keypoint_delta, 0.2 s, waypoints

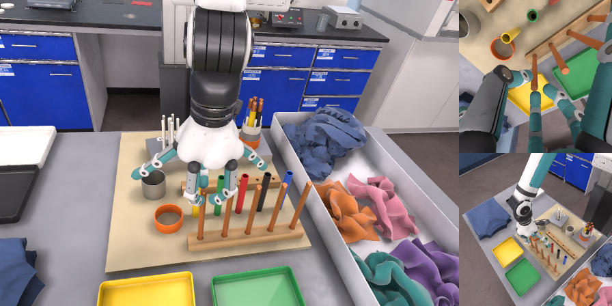R 0 372 349, 0 100 -1, 22 0 -98, 24, tips 0 -20 147, 113 -36 129, 12 16 147, -12 16 147, -112 -36 130. Camera 548, 7 63 77, 99 -11 0

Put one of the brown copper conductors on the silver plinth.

R499500500501500495499500504t500500500i500500500m500500500r500500500l498499498
